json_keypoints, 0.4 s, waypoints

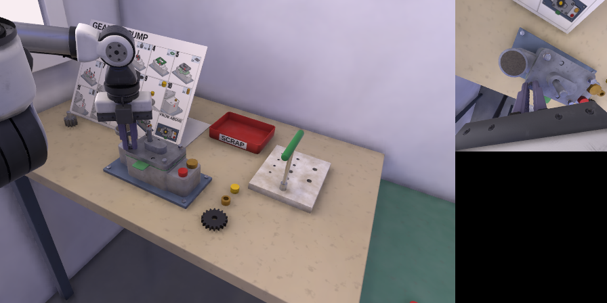R 558 116 101, 0 0 -100, 64 -77 0, 9. Base. Camera 124 -335 517, 74 34 -58, 46 -88 7
{"arm": {"points": [558.5, 116.4, 220.6, 549.0, 127.2, 100.6, 567.6, 105.1, 100.6]}, "base": [0.0, 0.0, 0.000]}

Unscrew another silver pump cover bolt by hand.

{"arm": {"points": [560.6, 116.3, 221.7, 547.6, 116.5, 101.6, 573.9, 116.8, 101.7]}}
